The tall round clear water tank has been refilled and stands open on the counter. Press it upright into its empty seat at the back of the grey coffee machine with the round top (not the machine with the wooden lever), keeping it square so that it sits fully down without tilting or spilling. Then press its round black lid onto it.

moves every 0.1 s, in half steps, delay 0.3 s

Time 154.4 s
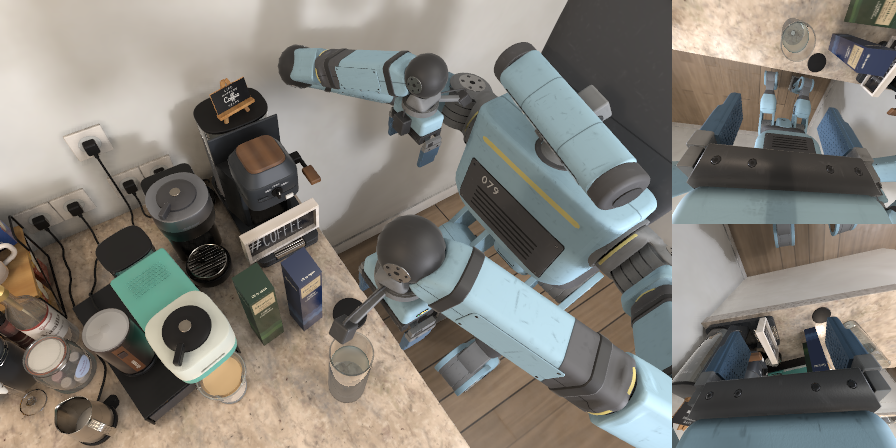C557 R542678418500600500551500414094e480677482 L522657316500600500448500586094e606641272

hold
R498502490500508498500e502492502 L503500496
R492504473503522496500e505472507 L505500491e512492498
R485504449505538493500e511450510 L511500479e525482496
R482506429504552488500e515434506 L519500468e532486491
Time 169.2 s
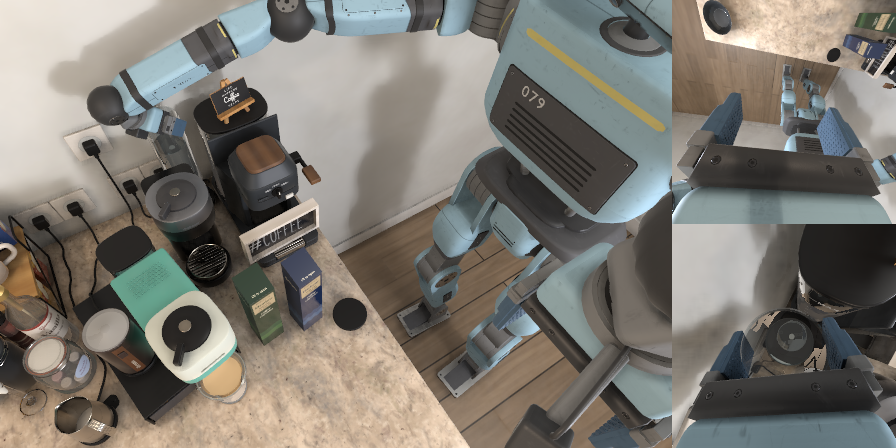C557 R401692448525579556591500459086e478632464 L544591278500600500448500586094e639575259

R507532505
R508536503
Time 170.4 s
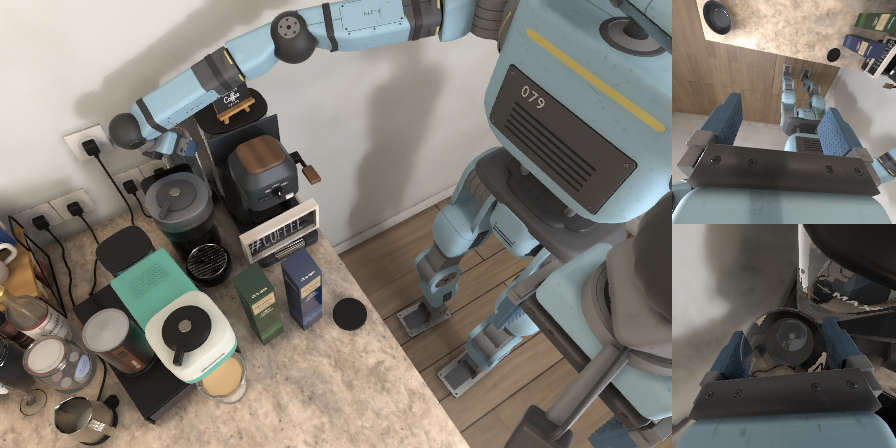C557 R403711450525579556591500459086e479643461 L544591278500600500448500586094e639575259

R502504500
R502508500
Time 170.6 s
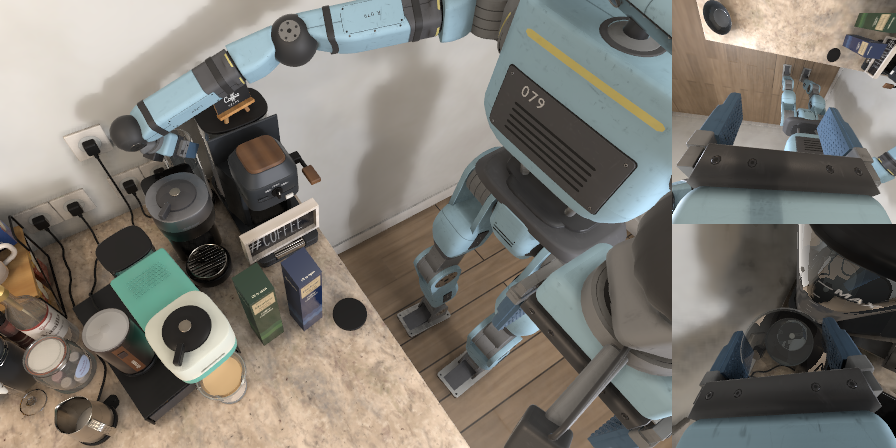C557 R403713450525579556591500459086e480644461 L544591278500600500448500586094e639575259

R500512500
R500514500
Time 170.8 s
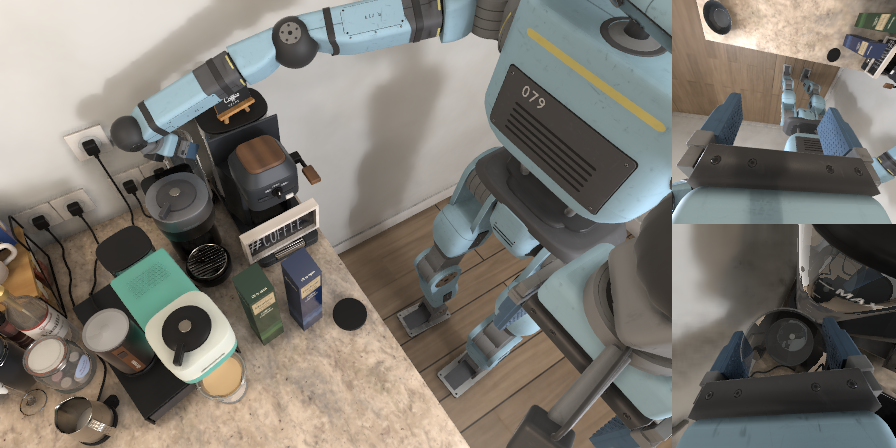C557 R403713450525579556591500459086e480645460 L545591278500600500448500586094e639575259

hold
hold
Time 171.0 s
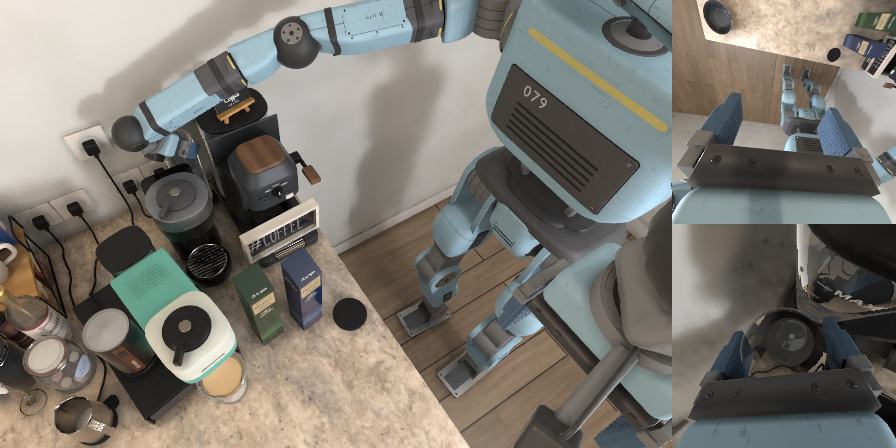C557 R403713450524579556591501459086e480646460 L546591278500600500448500586094e639575259

R498504498
R498502500500500498514
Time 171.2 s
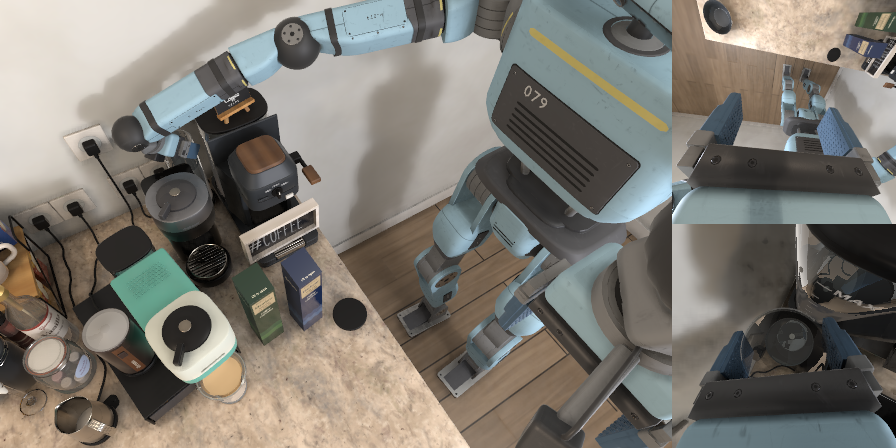C557 R403713450524579556591501459086e480646459 L546591278500600500448500586094e639575259

R498502500
hold
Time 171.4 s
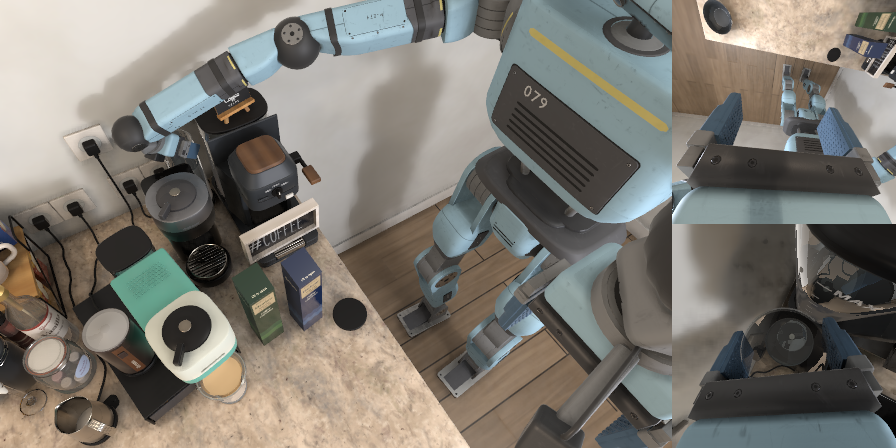C557 R403713450524579556591501459086e480646460 L546591278500600500448500586094e639576259

hold
R502494500
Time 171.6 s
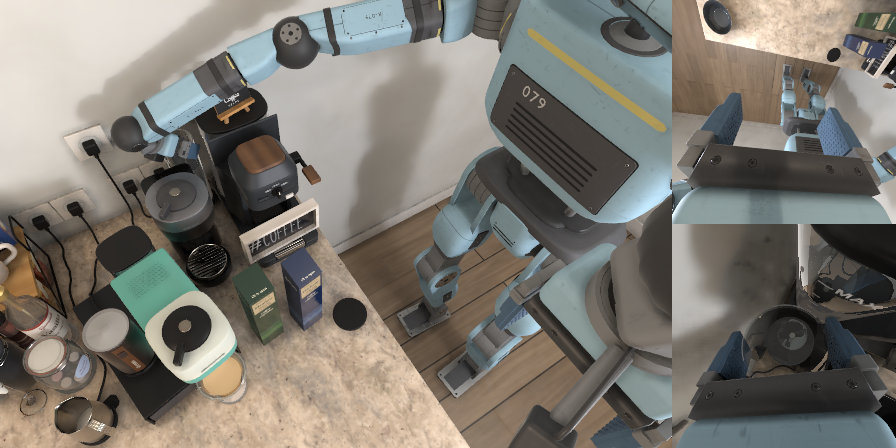C557 R403713450525579556591500459091e480646460 L545591278500600500448500586094e639576259

R500476500
R498452498
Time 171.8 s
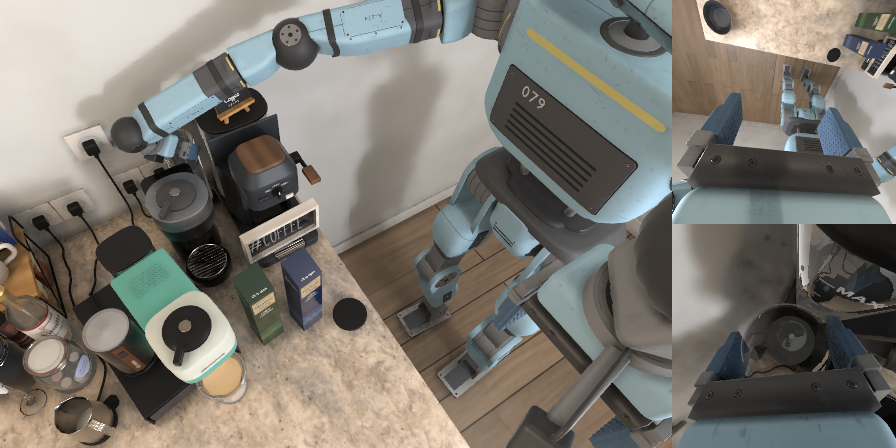C557 R403713450525579556591500459094e480646459 L545591278500600500448500586094e639576259

R497424495
R499402494
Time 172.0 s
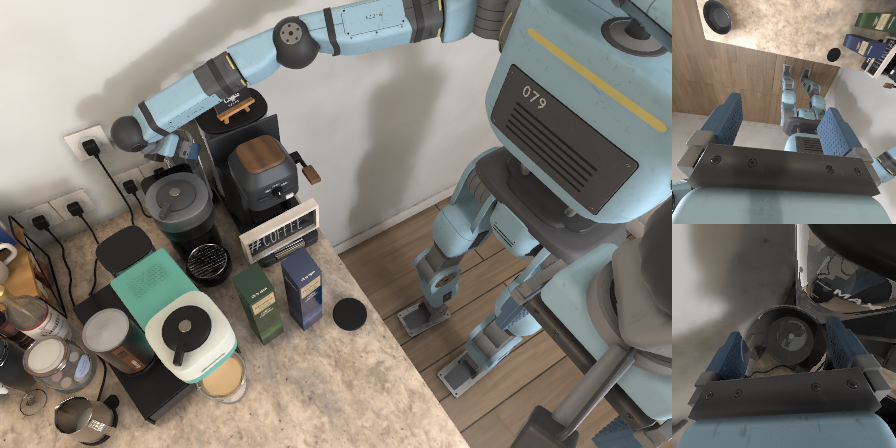C557 R403712450525579556591500459094e480645460 L545591278500600500448500586094e639576259

R504394484500496500500
R512400473500490500500e496428524
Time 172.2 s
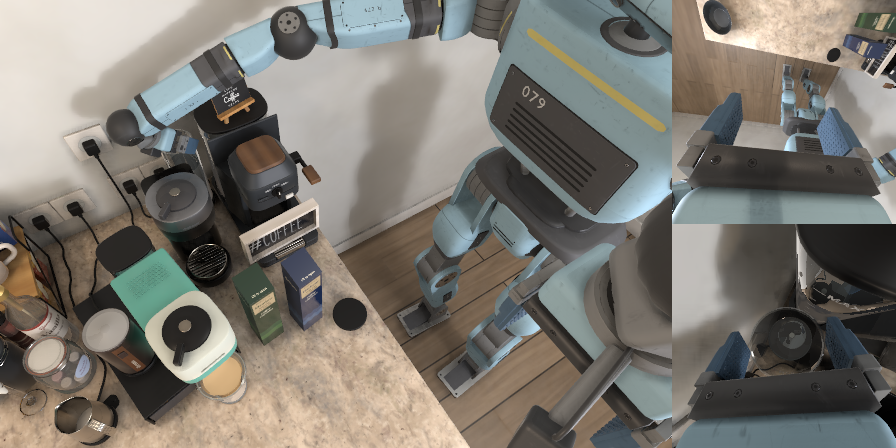C557 R403706450525579556591500459094e479641462 L545591278500600500448500586094e639575259

R525422451500480500500e499430518
R539450431500472498500e504448515
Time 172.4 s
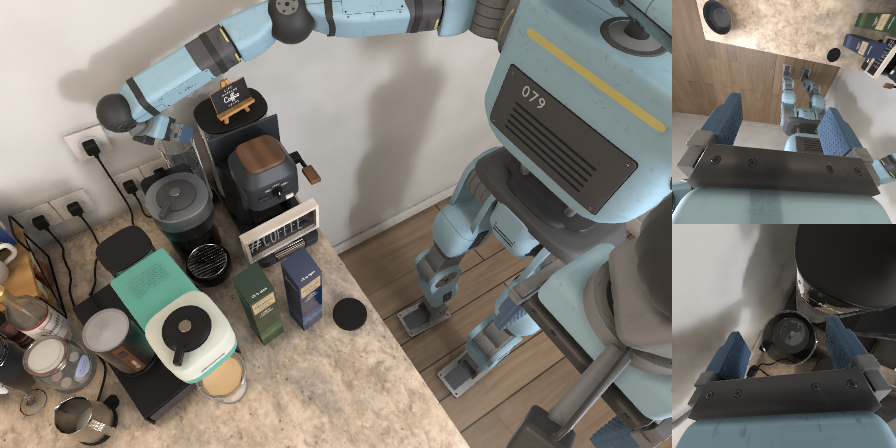C557 R403694449525579556592500460094e478634466 L545591278500600500448500586094e639576259

R548476418500466498500e503462505
R551492417500464500500e503470496
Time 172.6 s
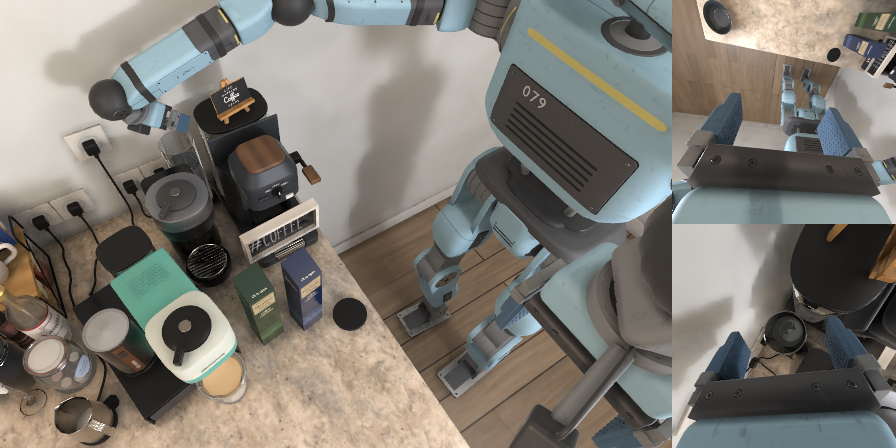C557 R405684445521579558594501465094e478626469 L545591278500600500448500586094e639575259

R555500417500464500500
R556502419498464498500
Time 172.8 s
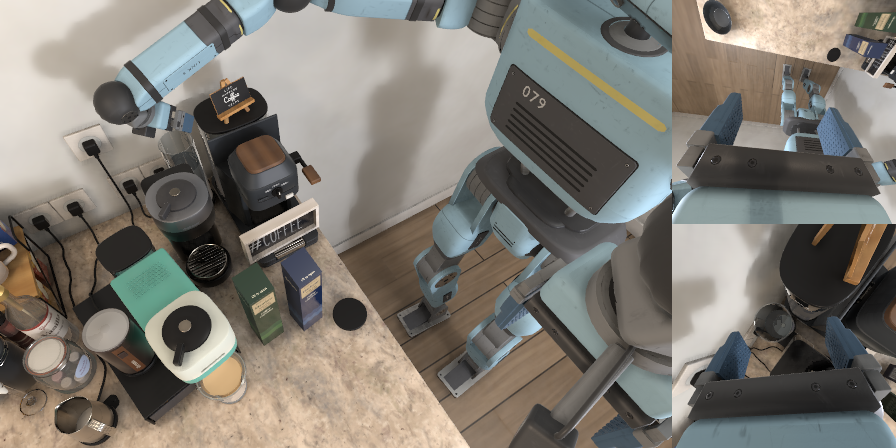C557 R410679437514579560597500477094e478620470 L545591278500600500448500586094e639576259

R562502424498464498500
R567502431500464500500
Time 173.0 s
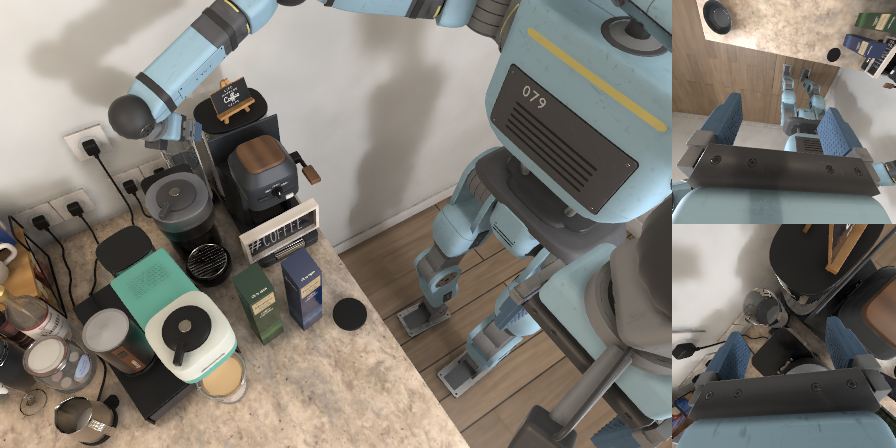C557 R416679427505579562600501491094e478617470 L545591278500600500448500586094e639575259

R572504438500464500500
R577506441500464500500
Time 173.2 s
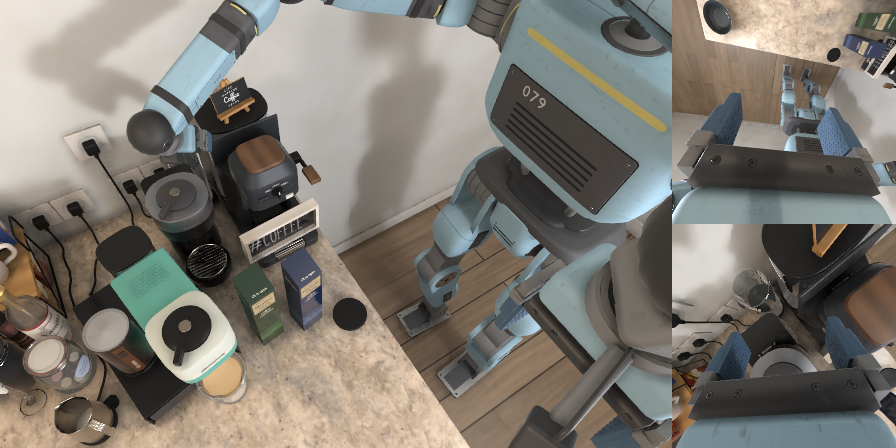C557 R421679421499579562600500502094e479615469 L545591278500600500448500586094e639575259

R583506446500464500500
R584506450500464498500
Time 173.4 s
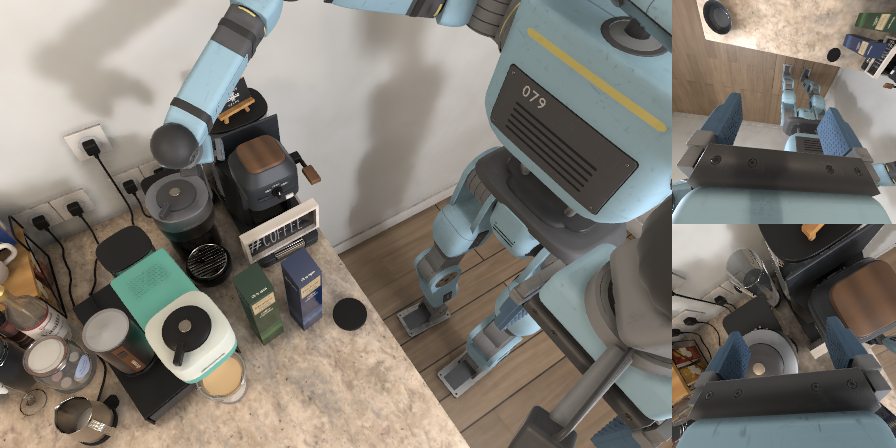C557 R430679411488579561598500519094e479613468 L545591278500600500448500586094e639575259

R584506450498464498500e504482484
R587506448498464500500
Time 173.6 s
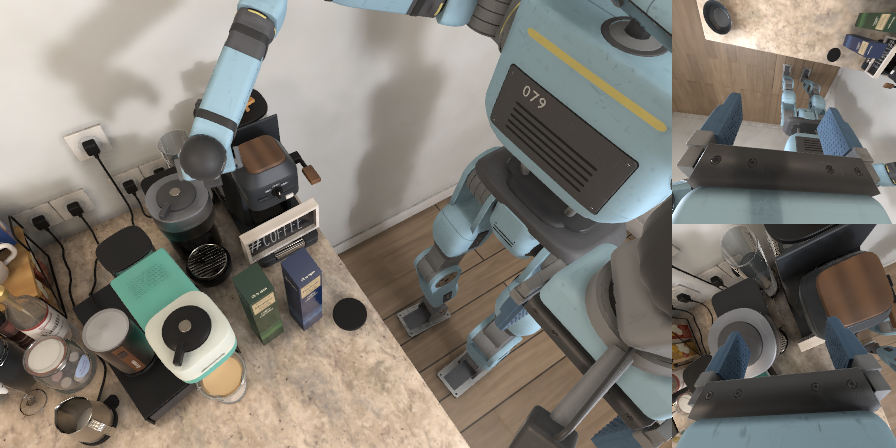C557 R439680404479578558594501533094e479611467 L545591278500600500448500586094e639575259

R588506450500464500500
R588506450500464498500
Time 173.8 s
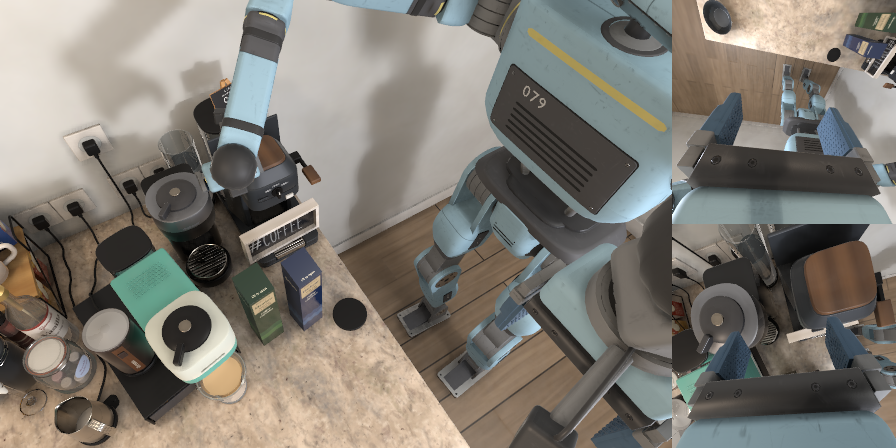C557 R449681399471579555589500546094e479610466 L545591278500600500448500586094e639575259

R586506450500466500500
R587506448500466500500
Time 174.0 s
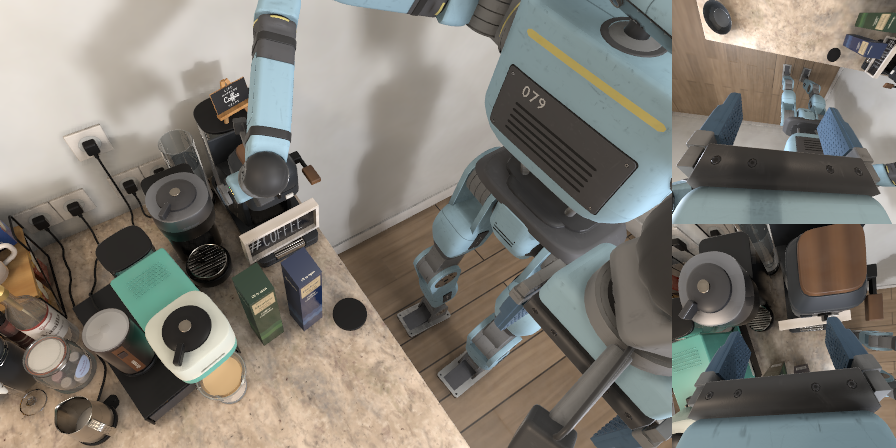C557 R459681393464579550581501559094e480608464 L545591278500600500448500586094e639576259

R587508448500464498500
R588512448500462498500e510496449
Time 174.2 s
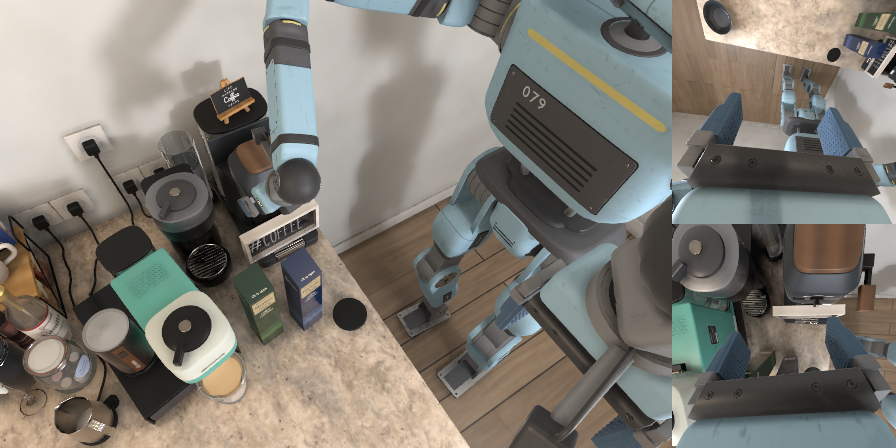C557 R466682389459579546574500567094e480607460 L545591278500600500448500586094e639576259

R587520448500464500500e513498439
R587532448500464500500e514510435
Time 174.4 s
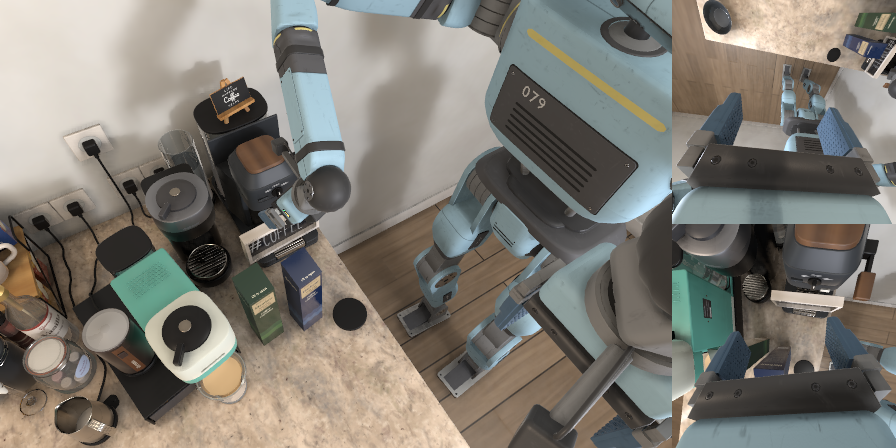C557 R476683383453578540565500576094e481607455 L545591278500600500448500586094e639576259

R580548451500466500500e514526433
R569564456500470500500e513536437
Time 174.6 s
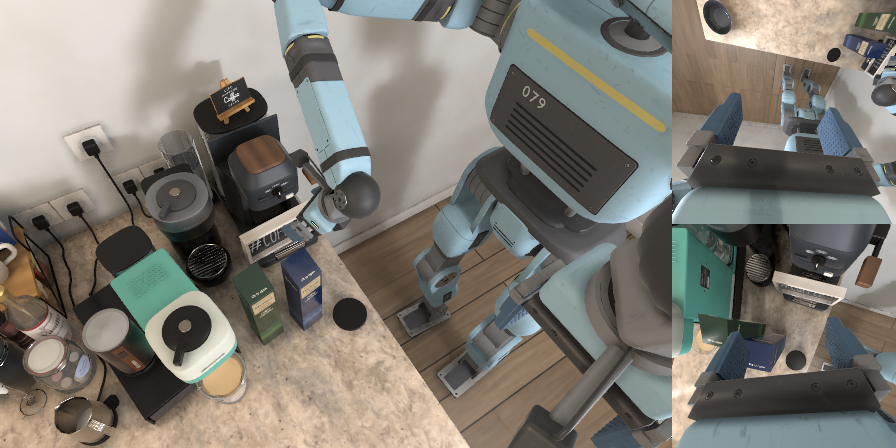C557 R488684376446579531550500587094e482606449 L545591278500600500448500586094e639576259

R554582463498476498500e515548442
R541594470498482498500e514558447
